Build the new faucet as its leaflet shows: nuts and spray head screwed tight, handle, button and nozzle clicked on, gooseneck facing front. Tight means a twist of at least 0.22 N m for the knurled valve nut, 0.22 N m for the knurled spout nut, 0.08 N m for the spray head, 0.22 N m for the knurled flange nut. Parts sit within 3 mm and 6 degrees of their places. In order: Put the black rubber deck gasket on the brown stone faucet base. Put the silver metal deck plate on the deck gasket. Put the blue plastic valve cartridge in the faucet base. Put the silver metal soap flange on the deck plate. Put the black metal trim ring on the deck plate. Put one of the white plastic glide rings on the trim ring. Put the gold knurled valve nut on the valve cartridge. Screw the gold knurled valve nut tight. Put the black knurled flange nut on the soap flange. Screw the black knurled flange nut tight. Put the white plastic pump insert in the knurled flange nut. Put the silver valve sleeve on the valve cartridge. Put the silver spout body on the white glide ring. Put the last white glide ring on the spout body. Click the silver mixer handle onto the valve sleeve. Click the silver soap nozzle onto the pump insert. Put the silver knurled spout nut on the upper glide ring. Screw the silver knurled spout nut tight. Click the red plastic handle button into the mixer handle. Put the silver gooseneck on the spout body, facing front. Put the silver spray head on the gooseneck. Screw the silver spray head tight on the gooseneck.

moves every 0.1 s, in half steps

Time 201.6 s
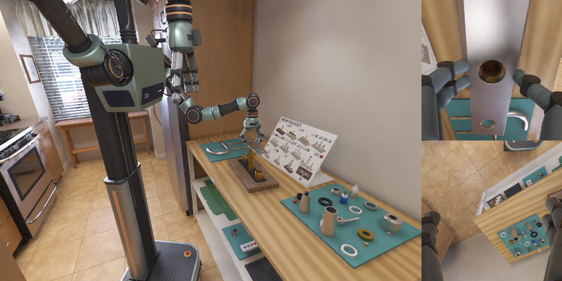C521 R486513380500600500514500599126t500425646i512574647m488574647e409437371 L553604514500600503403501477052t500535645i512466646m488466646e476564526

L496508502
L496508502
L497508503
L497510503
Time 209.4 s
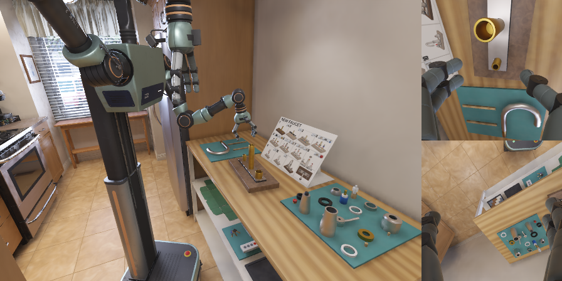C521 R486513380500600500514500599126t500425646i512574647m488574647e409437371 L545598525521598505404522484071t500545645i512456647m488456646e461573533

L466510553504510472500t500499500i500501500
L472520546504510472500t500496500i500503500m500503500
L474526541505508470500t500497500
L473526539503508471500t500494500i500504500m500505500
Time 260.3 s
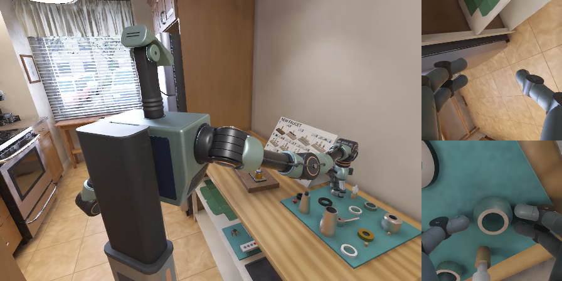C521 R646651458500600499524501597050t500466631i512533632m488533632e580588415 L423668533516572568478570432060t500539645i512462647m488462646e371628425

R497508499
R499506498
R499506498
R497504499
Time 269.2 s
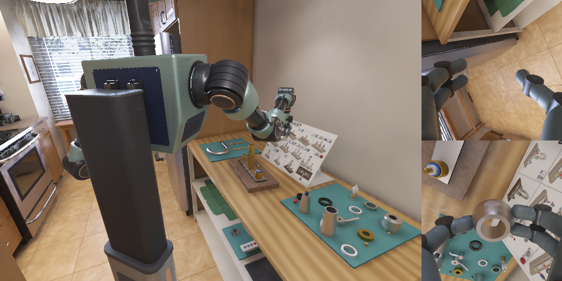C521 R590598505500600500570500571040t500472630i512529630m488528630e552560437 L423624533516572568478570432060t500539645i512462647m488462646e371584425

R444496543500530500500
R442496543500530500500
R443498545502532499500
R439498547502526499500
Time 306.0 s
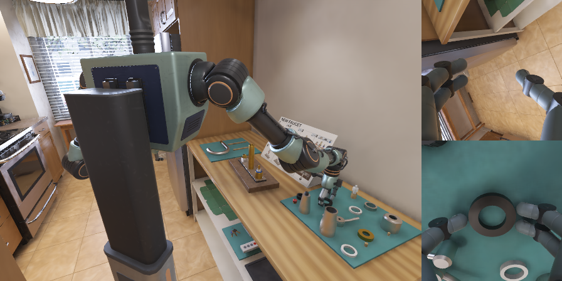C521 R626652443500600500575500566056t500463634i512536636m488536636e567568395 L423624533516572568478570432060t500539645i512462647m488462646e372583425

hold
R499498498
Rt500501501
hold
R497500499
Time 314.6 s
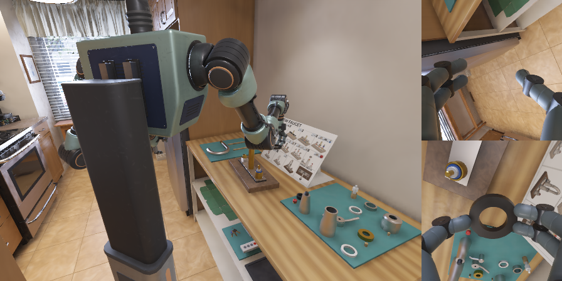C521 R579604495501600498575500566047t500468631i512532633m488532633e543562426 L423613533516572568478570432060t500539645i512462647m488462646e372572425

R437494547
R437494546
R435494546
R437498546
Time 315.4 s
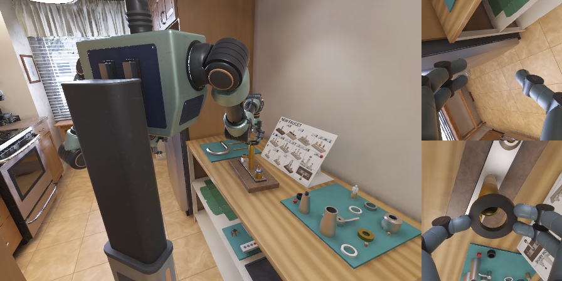C521 R556605512501600498575500566047t500468631i512532633m488532633e526559439 L423613533516572568478570432060t500539645i512462647m488462646e372572425

R486502502
hold
hold
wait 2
R500498496
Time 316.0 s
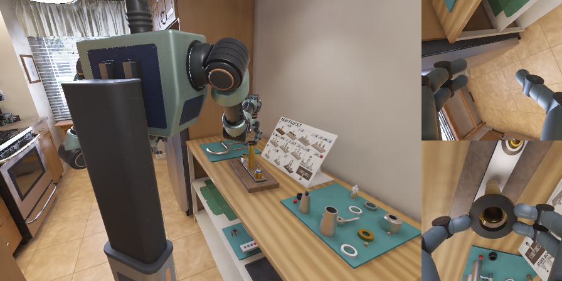C521 R553606513501600498575500566047t500468631i512532633m488532633e524559439 L423613533516572568478570432060t500539645i512462647m488462646e372572425

R500500496
hold
R501498497
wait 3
R501500497
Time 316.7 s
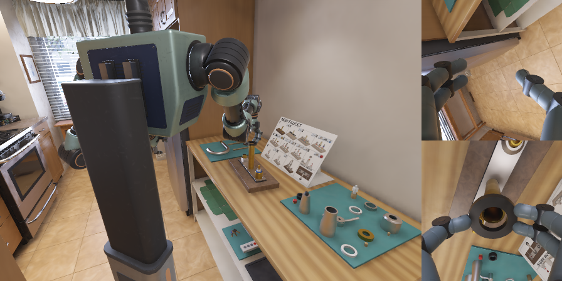C521 R553606512501600498575500566047t500468631i512532633m488532633e525559439 L423613533516572568478570432060t500539645i512462647m488462646e372572425

R501504497
R501508497
R501508497
R501508497
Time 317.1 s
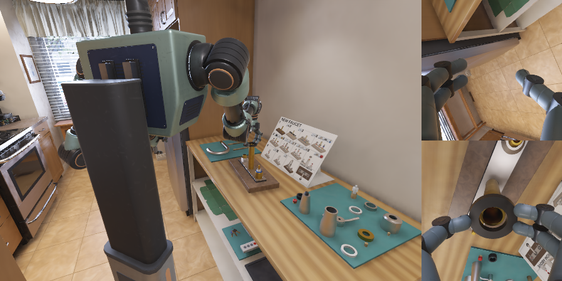C521 R553608512501600498575500566047t500468631i512532633m488532633e525559439 L423613533516572568478570432060t500539645i512462647m488462646e372572425

R501508497
R501510497
R500508496
R500508496
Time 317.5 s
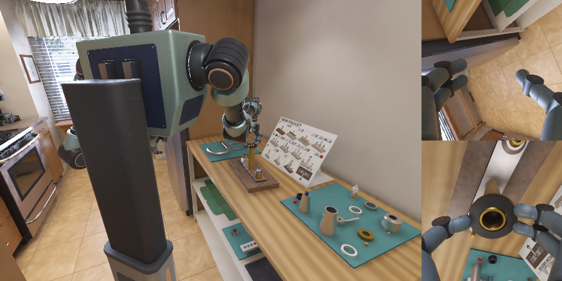C521 R553610512501600498575500566047t500468631i512532633m488532633e525559439 L423613533516572568478570432060t500539645i512462647m488462646e372572425

R501508497
R501510497
R501508497
R501508497
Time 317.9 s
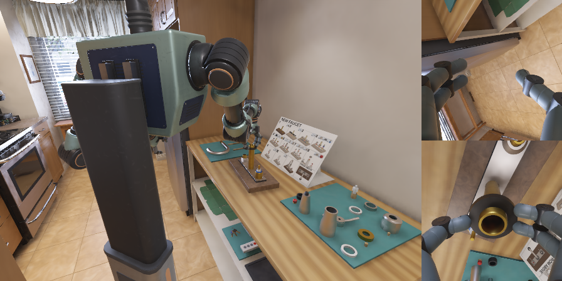C521 R553612512501600498575500566047t500468631i512532633m488532633e525559439 L423613533516572568478570432060t500539645i512462647m488462646e372572425

R501510497
R501510497
R501510497
R501510497
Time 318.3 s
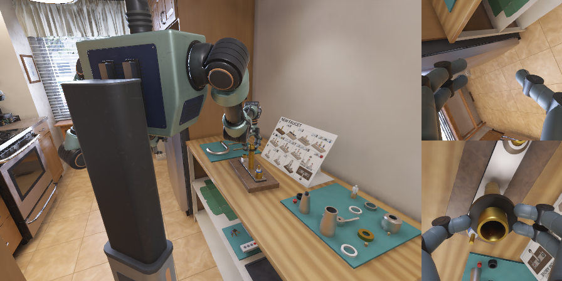C521 R553615513501600498575500566047t500468631i512532633m488532633e525560438 L423613533516572568478570432060t500539645i512462647m488462646e372572425

R501510497
R501510497
R501508497
R501508497
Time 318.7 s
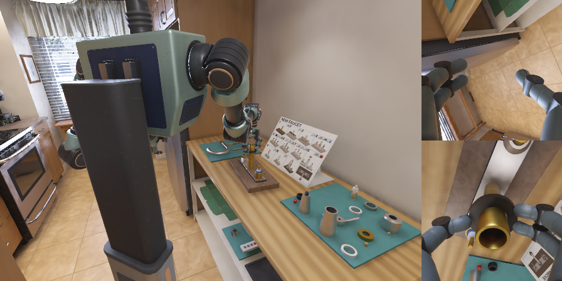C521 R553617513501600498575500566047t500468631i512532633m488532633e525560438 L423613533516572568478570432060t500539645i512462647m488462646e372572425

R501508497
R503508497
R503508497
R503510497
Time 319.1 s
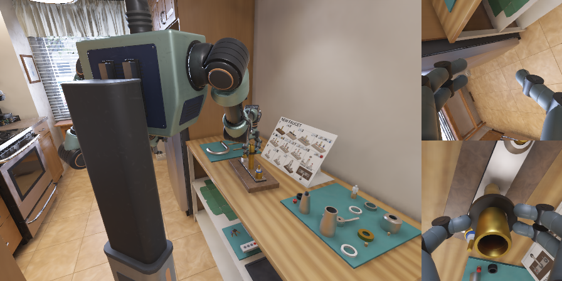C521 R553619513501600498575500566047t500468631i512532633m488532633e525560438 L423613533516572568478570432060t500539645i512462647m488462646e372572425

R503512497
R503510497
R503510497
R503510497
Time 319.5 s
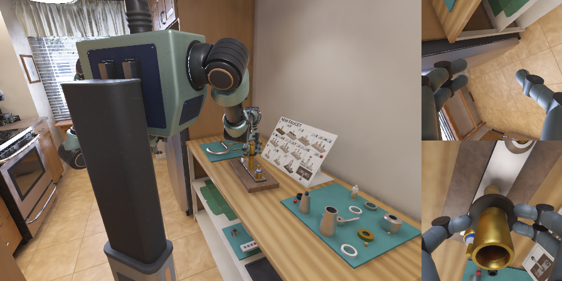C521 R553622513501600498575500566047t500468631i512532633m488532633e525560438 L423613533516572568478570432060t500539645i512462647m488462646e372572425

R503512497
R503510497
R503510497
R503510497
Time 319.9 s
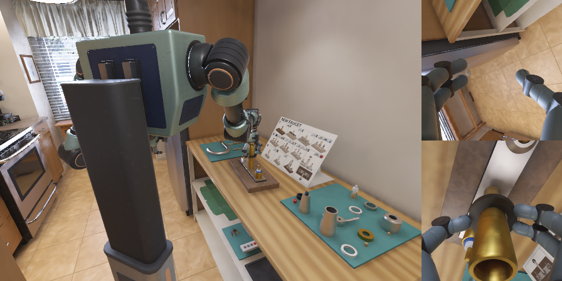C521 R553625513501600498575500566047t500468631i512532633m488532633e526559439 L423613533516572568478570432060t500539645i512462647m488462646e372572425

R502508495
R502508495
R502506495
R503504497
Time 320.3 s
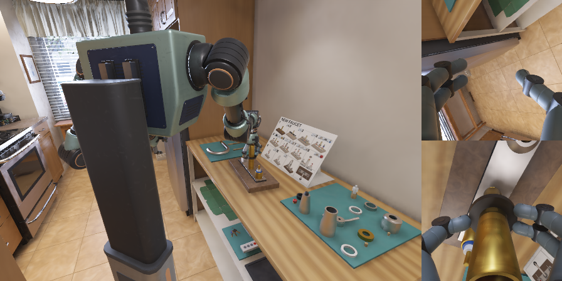C521 R553627513501600498575500566047t500468631i512532633m488532633e526559438 L423613533516572568478570432060t500539645i512462647m488462646e372572425

hold
R500500496
hold
hold
Rt500506498i500495499m500495499
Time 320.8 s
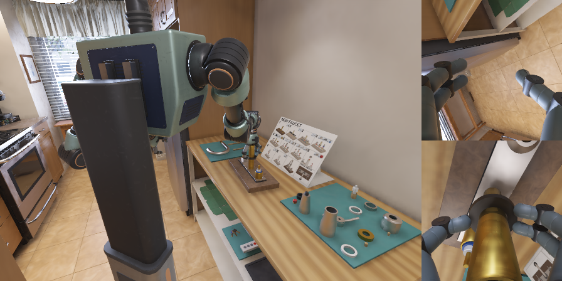C521 R553627512501600498575500566047t500468631i512532633m488532633e526559438 L423613533516572568478570432060t500539645i512462647m488462646e372572425

Rt500501500i500499500m500499500
Rt500499501i500502502m500501502
Rt500497504i500503504m500503504
R501498497t500494507i500505507m500506507
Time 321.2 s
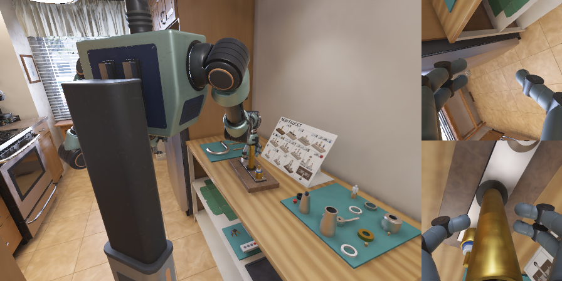C521 R554627512501600498575500566051t500466633i512534636m488534636e526559438 L423613533516572568478570432060t500539645i512462647m488462646e372572425

Ri500504505
Ri500503503m500503503
Rt500499501m500502501
Rt500499500m500501500
Ri500501500
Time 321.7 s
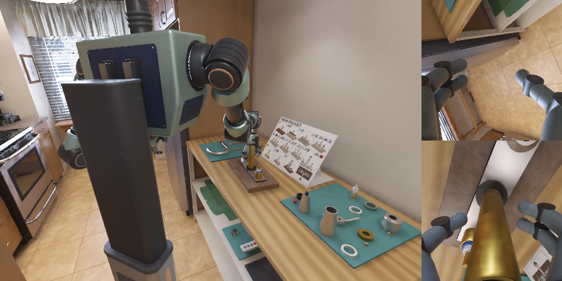C521 R554627512501600498575500566059t500462639i512538640m488538640e526559439 L423613533516572568478570432060t500539645i512462647m488462646e372572425

Rt500499500
Rt500499500
Rt500499501
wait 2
R498478496t500500499
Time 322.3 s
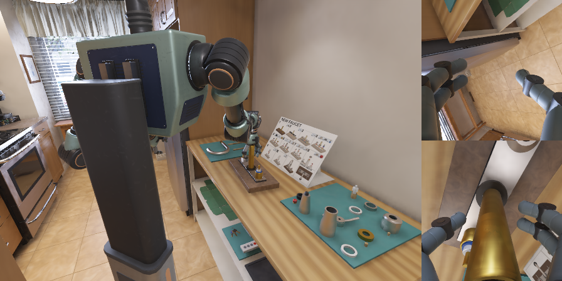C521 R554627512501600498575500566062t500460639i512539640m488539640e526559439 L423613533516572568478570432060t500539645i512462647m488462646e372572425

R500456496t500501499
R501432497t500501499i500499499m500499499
R500416500501500502500t500501499
R500410500t500503500i500498500m500498500
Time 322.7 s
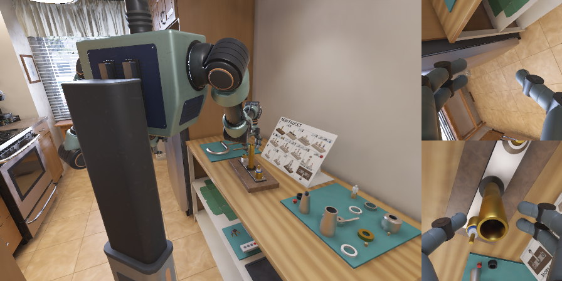C521 R554612512501600499575500566059t500461638i512538639m488538639e525560438 L423613533516572568478570432060t500539645i512462647m488462646e372572425

R503416497501500502500t500501499i500499498m500499498
R517436482501508502500t500501501i500498500m500499500
R535458464501516502500t500505499i500496499m500496499
R552484448500522500500t500500498i500501500m500500499
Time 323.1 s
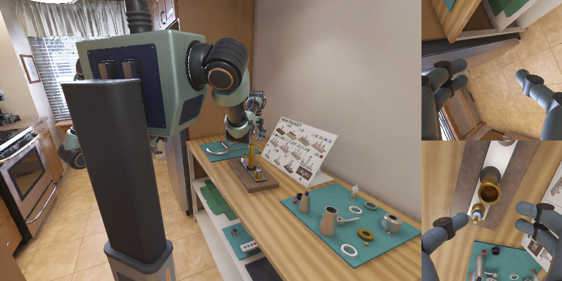C521 R557601509500600499579500562056t500463638i512536638m488536639e528560437 L423613533516572568478570432060t500539645i512462647m488462646e372572425

R560496441500526500500t500502499i500498499m500498499
R563502433500528500500t500497499i500500497m500500497
R564502435500530500500t500499500i500500499m500500499
R564504435500530500500t500505498i500497499m500497499
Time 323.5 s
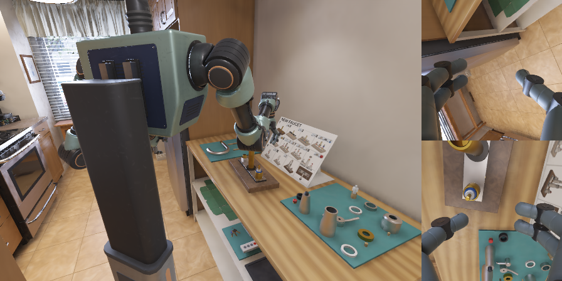C521 R572601495500600500591500542054t500464636i512535636m488535636e537564427 L423613533516572568478570432060t500539645i512462647m488462646e372572425

R562506435500528500500t500501497i500501500m500501500
R562506435500528500500t500502499i500498499m500499499
R565504437500528500500t500497499i500500497m500500497
R567502436500530500500t500499500i500501500m500501500
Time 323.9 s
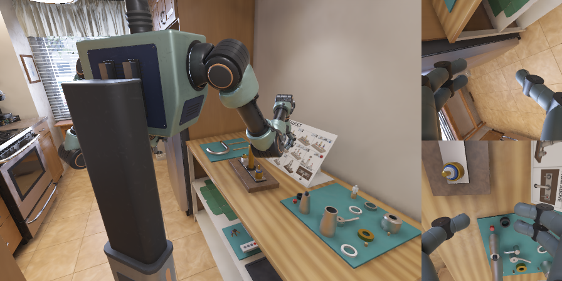C521 R583602483500600500597500525051t500466634i512533635m488534635e548566415 L423613533516572568478570432060t500539645i512462647m488462646e371572425

R565502438500528500500t500504498i500498499m500497499
R566508440500528500500t500500499i500501500m500500499
R570510439500528500500t500503499i500497498m500497498
R568512439500528500500t500505499i500495498m500496498
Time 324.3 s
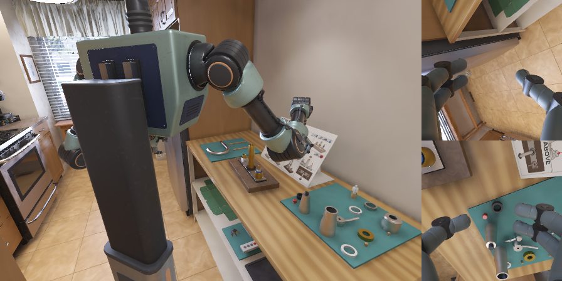C521 R599604469500600500600500502048t500467633i512532634m488532634e559563403 L423613533516572568478570432060t500539645i512462647m488462646e372572425

R568512439500526500500t500498499i500501498m500502499
R567514442500526500500i500502500
R566510445500526500500
R568510444500528500500i500502500
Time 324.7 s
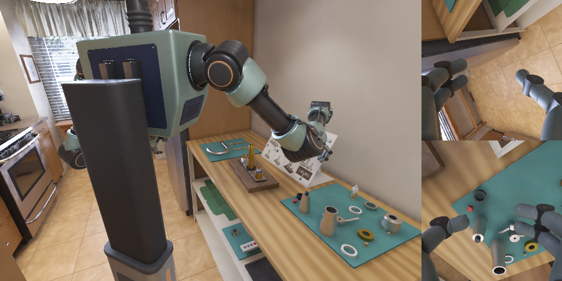C521 R612607459500600500599500486051t500466632i512533633m488534633e568557393 L423613533516572568478570432060t500539645i512462647m488462646e372572425

R568510444500528500500m500500499
R568512444500528500500m500499500
R568512444502528499500
R568512444502528499500
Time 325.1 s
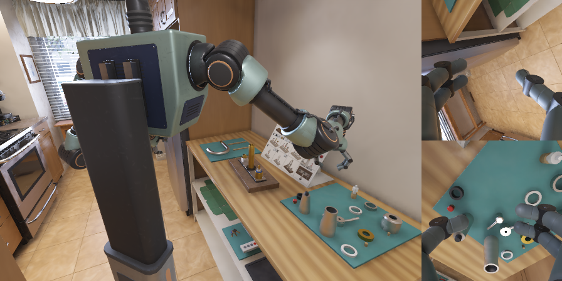C521 R626610448499600500594501466052t500465632i512534633m488533633e574551388 L423613533516572568478570432060t500539645i512462647m488462646e372572425

R568514444499526498500
R568512444499526498500
R564510445499526498500
R558508448499524498500m500501500
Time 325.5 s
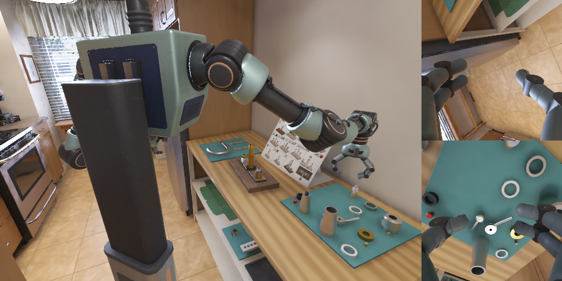C521 R641613436499600500586501448052t500465632i512534633m488533633e578546388 L423613533516572568478570432060t500539645i512462647m488462646e372572425

R551508455499522498500
R536506466499516498500
R524502475500512500500
R512500486
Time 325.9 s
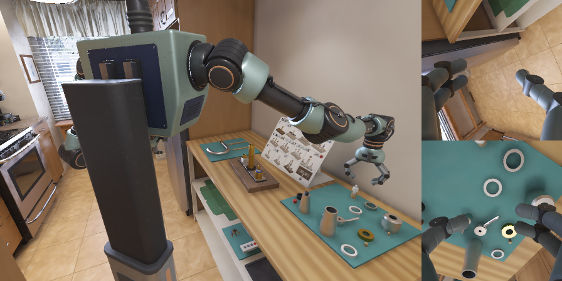C521 R650615428499600500578501438052t500465632i512534633m488534633e581542392 L423613533516572568478570432060t500539645i512462647m488462646e372572425

hold
hold
hold
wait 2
R496496500
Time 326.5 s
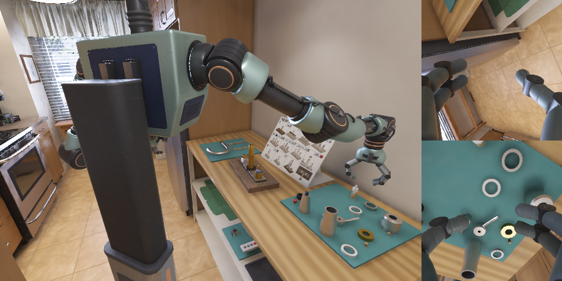C521 R650615428499600500578501437052t500465632i512534633m488534633e581541392 L423613533516572568478570432060t500539645i512462647m488462646e372572425

R494494502
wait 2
R497498497
hold
R497500499 L497502499
